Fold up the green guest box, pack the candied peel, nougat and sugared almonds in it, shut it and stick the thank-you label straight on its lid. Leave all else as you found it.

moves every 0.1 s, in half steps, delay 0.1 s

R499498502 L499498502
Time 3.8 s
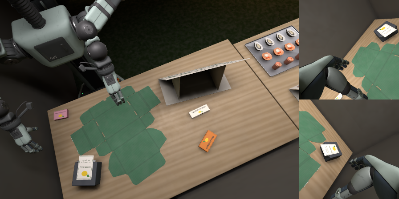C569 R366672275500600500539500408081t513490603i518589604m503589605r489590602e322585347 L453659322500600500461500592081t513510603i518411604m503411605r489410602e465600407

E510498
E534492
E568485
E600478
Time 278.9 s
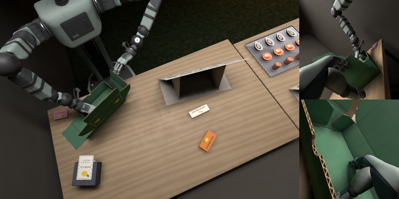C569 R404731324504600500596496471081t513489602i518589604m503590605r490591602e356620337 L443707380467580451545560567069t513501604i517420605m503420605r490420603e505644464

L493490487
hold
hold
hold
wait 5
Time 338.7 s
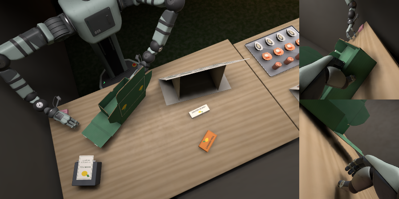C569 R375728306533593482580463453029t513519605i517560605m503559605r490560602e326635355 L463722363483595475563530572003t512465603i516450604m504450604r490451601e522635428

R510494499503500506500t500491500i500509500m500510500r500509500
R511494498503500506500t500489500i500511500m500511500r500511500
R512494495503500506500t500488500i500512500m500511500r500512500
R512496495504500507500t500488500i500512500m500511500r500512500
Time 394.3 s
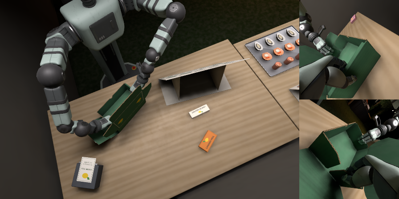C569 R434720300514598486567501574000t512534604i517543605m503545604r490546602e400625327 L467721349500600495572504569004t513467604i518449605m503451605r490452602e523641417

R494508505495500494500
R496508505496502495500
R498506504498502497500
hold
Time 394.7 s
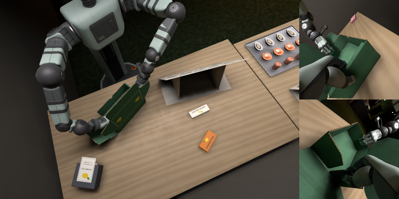C569 R433721300519597483568500574000t512534604i517543605m503545604r490546602e400624327 L467721349500600495573504569004t513467604i518449605m503451605r490452602e523641417

R498504501
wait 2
R498502501t503515494i500491496m500496498r500497499 Lt501485494i500508497m500508496r500503499
R498500501t500499500i500499500m500499500r500499500 Lt501484493i500509497m500508495
R500498503i500501500m500501500r500501500 Lt501483492i499510496m501509495
Lt501483493i499510497
R501498502t500500499i500501499m500501499r500501500
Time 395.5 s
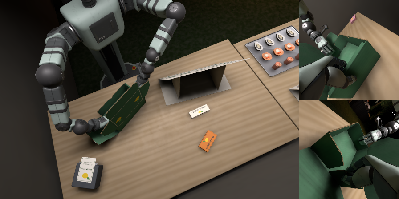C569 R433721301519596482568500574001t512532604i517544606m503546605r490547603e400624328 L467721349500600495573504569004t513467604i518449605m502451604r490452602e523641417

Rt500499500m500501500r500502500
Rt500495500i499505500m500505500r500505500
R500498503t500491500i500512499m500509500r500508499
Rt501489500i500514499m500512500r500509499
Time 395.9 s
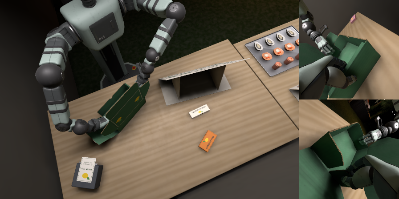C569 R433721300519597482568500573004t512530604i517546605m503548605r490549603e400624328 L467721349500600495573503569004t513467604i518450605m503451604r490452602e523641417

Rt501492500i501510500m500508500r500508500
Rm500504501
R498496507i501501501r500502500
R491492512
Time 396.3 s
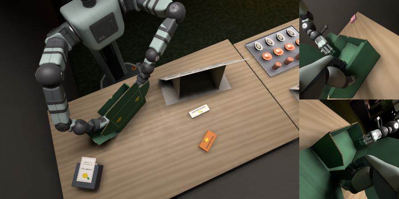C569 R433721300519596482568500573025t513521604i517559605m503558605r490558602e400624328 L467721349500600495573503569004t513467604i518450605m503452604r490453602e523641418

R483490518
R475494526
R473496528504500505500
R475496524508500511500
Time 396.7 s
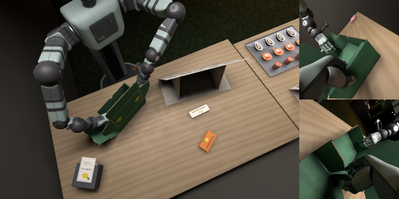C569 R429719303519596482568500573027t513520604i518559605m503559605r490559602e400621329 L467721349500600495573503569004t513467604i518450605m503452604r490453602e523641418

R480496520515500516500
R484498515517500520500
R487500512517500520500
R487498512517500520500
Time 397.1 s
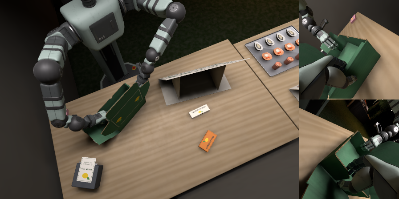C569 R425719307511599490568500573027t513520604i518559605m503559605r490559602e400620329 L467721349500600495573504569004t513467604i518450605m503452604r490453602e523641418

R487498512516500518500
R488498511512500516500
R494500509508500511500
R499498506
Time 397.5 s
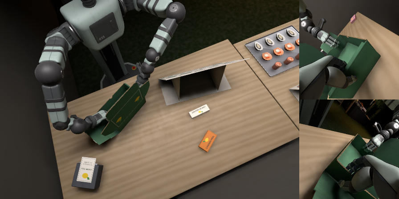C569 R421719310496600503568501573027t513520604i518559605m503559605r490559602e401622329 L467721349500600495573503569004t513467604i518450605m503452604r490453602e523641418

hold
hold
Rt500503501i500496500m500496500r500497500
Rt500504501i500495500m500494500r500495500
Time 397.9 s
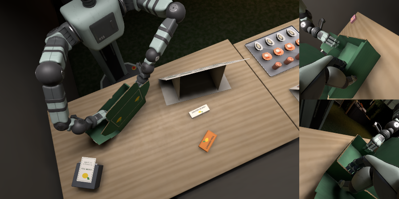C569 R421719310494600504568501573027t513520604i518559605m503559605r490559602e401622329 L467721349500600495573503569004t513467604i518450605m503452604r490453602e523641418

Rt500505500i500495500
Rt500506500i500495500m500494500r500495500
Rt500506500i500495500m500494500r500495500
Rt500505500i500495500m500494500r500495500
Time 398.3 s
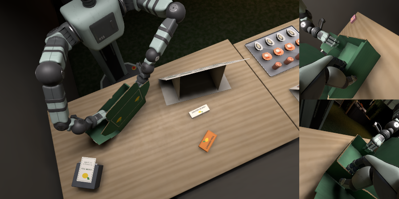C569 R421719310494600504568501573015t513525605i518553605m503552606r490553602e401622329 L467721349500600495573503569004t513467604i518450605m503452604r490453602e523641418

Rt500505500i500494500m500494500r500495500
Rt500506500i500494500m500494500r500495500
Ri500494500m500495500r500495500
Rt500506500i500494500r500495500
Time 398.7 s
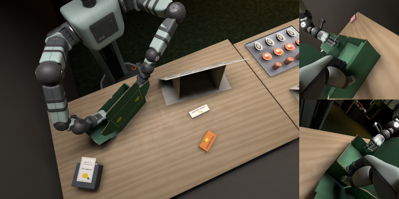C569 R421719310494600504568501573002t513531605i518546606m503545606r490547602e401622329 L467721349500600495573503569004t513467604i518450605m503452604r490453602e523641418

Rt501512495i499493497m501496497r500493500
R500500503t503524488i499488493m501493495r500494500
Rt504533480i498484490m501490493r501495498
Rm501491495r501494497
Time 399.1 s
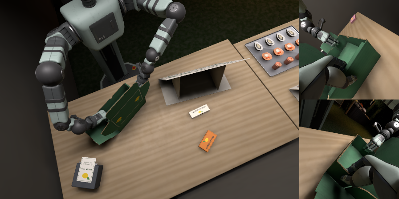C569 R421719310494600504568501574000t513532605i518542605m503543605r489543603e401622329 L467721349500600495573503569004t513467604i518450605m503452604r490453602e523641418

Rt504533481i498484491
Rt504532482m501491496
hold
R502500503501500502500
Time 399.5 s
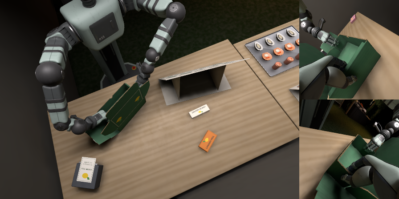C569 R421719310494600504568501574000t513533604i517543604m505543605r489542603e401622328 L468721349500600495572503569004t513467604i518450605m503452604r490453602e523641418

R504504502504500505500
R506506501505500506500
R506508498506502508500
R504508499506502508500
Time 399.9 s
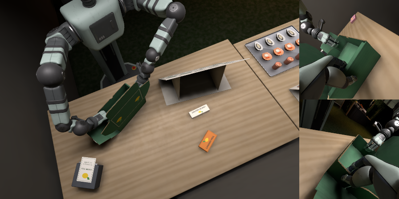C569 R421720310491599507567501574000t513533604i517542604m501542605r489542603e401624328 L468721349500600495572503569004t513467604i518450605m503452604r490453602e523641418

R504508499505502506500
R504508499505502506500
R503510498505502506500
hold
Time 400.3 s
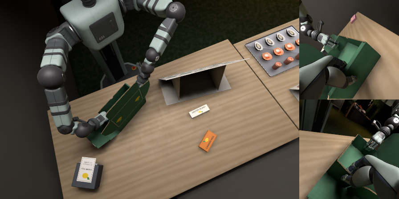C569 R422720310487599510567501574000t513533604i517542604m501542605r489542602e400627327 L468721349500600495572504569004t513467604i518450605m503452604r490453602e523641417

hold
hold
R501504502501502502500t502524489i500489495m502493497r501496498
R501502502t500507498i500497499m501498499r500499499
R501498502t500499500i499500500m500501500r500501500
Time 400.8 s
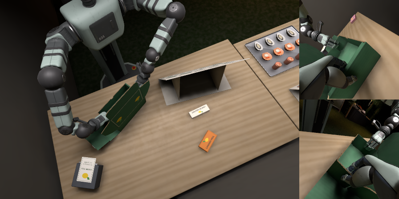C569 R422720309485598512567502574000t513533604i517542604m501542605r489542602e399628326 L468721349500600495572504569004t513467604i518450605m503452604r490453602e523641417

R501492504i499501500
R500476503m500501500r500501500
R501456504t500500499i500501500m500501500r500501500
R506442518499500496500t500498499i500504499m499503499r500504500
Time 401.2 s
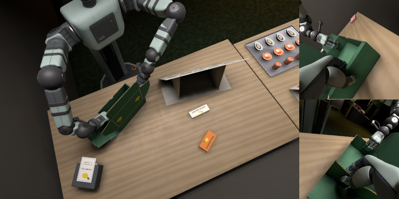C569 R422718309485598512568501574002t513530605i517544605m501544605r489543603e399626327 L468721349500600495573503569004t513467604i518450605m503452604r490453602e523641418

R515440534500500493500t500494500i500509500m499510500r500507500
R528450551499500486500t500493500m500509500r500509500
R539466566500502480500t500495500i501506501r500508500
R544474575502502479500t500499500m502502500r500504500
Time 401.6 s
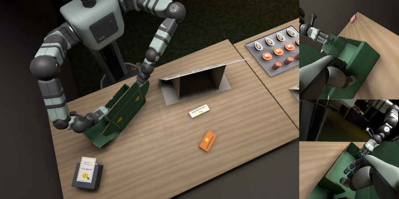C569 R424708314489599512568499573010t513527604i517549604m501549605r489548603e400615332 L467721349500600495573504569004t513467604i518450605m503452604r490453602e523641418

R543478578502502479500t500502500m502501500
R544482579502502479500t500502500m502500500
R546488578503502480500r501500500
R546500575505500484500
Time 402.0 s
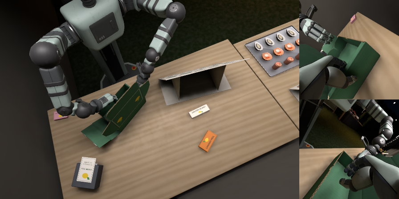C569 R436703331506599512568487572016t513525604i518553605m503554605r489554603e405607339 L467721349500600495573503569004t514467604i518450605m503452604r490453602e523641417

R549512576509498488500
R550520573508498491500
R549522568510498493500
R541526554
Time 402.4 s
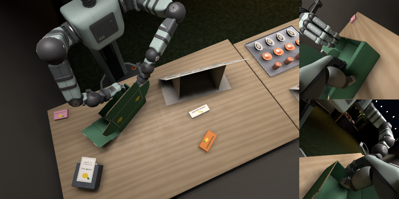C569 R446705347516597517566477572016t513525604i518553605m503553605r490554602e411607342 L468721349500600495573503569004t514467604i518450605m503452604r490453602e523641417

R530526537
R517516520 Lt500482492m500507497r501502499
hold
hold
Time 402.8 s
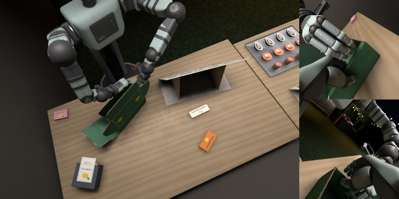C569 R453709355517596520565474571016t513525604i518553605m503553605r490554602e416611342 L468721349500600495573504569004t514467604i518450605m503452604r490453602e523641417

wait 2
Lr500501500
R499500498
hold
R497500500
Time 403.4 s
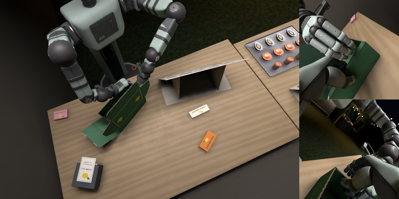C569 R453709355517596520565474571016t513525604i518553605m503553605r490554602e416611342 L468721349500600495573504569004t514467604i518450605m503452604r491453602e523641418

hold
hold
R498504501
R497508502
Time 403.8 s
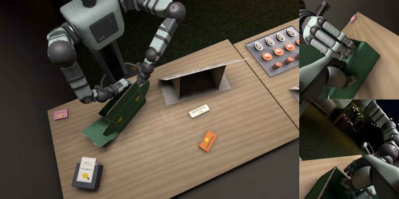C569 R453710355517596520565474571016t513525604i518553605m503553605r490554602e416611342 L468721349500600495572504569004t514467604i518450605m503452604r491453602e523641418

R498510501
R498508501
R498508501499500498500
R498510501
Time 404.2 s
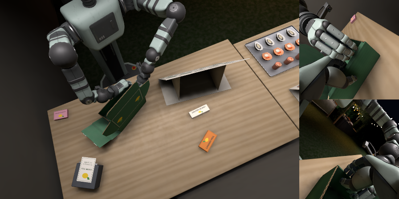C569 R453712355517596520565474571016t513525604i518553605m503553605r490554602e416613341 L468721349500600495572504569004t514467604i518450605m503452604r491453602e523641418

R498514501i500501500m500501501
R498516501
R498518501m500502502
R498520501i500500501
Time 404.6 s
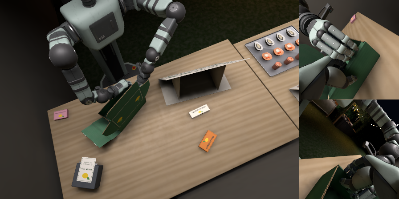C569 R453712355519596520564472571015t513525604i518554605m503552604r490554602e416614340 L468721349500600495572504569004t513467604i518450605m503452604r491453602e523641417

R497522500m500503503
R497522500m500504504
R497522500m500505504
Ri500498500m499506505r499500500 L498498501
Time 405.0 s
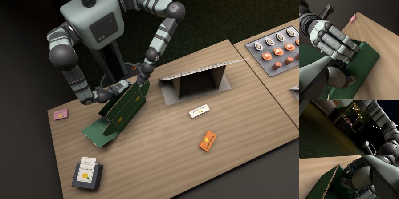C569 R453712355520596521564472571015t513525604i518555606m504551603r490554602e416614340 L468721349500600495572503569004t513467604i518450605m503452605r491453602e523641417

hold
Rm499507505
Ri500497499m499507505
Rm499508506
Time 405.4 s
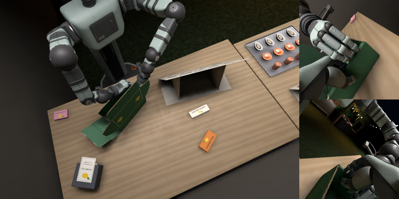C569 R453713355520596521564471571015t513525604i518555606m503551603r489554602e416614340 L468721349500600495572503569004t513467604i518450605m503452605r491453602e523641417

Rm499509506
Ri500496499
Rm499511506 Lt500487495i500508497m501506497
Ri499495498 Lt500496499i500503499m500502499r500501500
Rm499512506 Lt500501500i500499500m500499500r500499500
hold
